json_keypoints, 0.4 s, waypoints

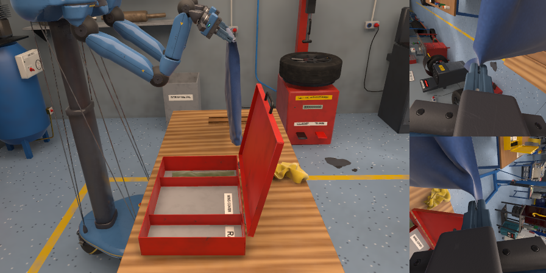R 693 -175 587, 81 0 -59, 59 0 81, 2. L 689 160 586, 81 0 -59, -59 0 -81, 2. Base. Camera 631 -1588 834, -4 89 -45, 100 3 -4
{"right": {"points": [595.9, -174.3, 657.6, 686.5, -174.7, 578.2, 699.7, -174.7, 596.4]}, "left": {"points": [592.3, 159.7, 656.0, 683.0, 159.6, 576.7, 695.9, 159.6, 594.6]}, "base": [0.0, 0.0, 0.000]}

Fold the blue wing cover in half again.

{"right": {"points": [611.7, -174.7, 656.5, 702.0, -176.2, 576.7, 715.4, -172.8, 595.2]}, "left": {"points": [609.5, 161.3, 655.0, 699.7, 161.3, 574.9, 713.9, 161.3, 594.6]}}
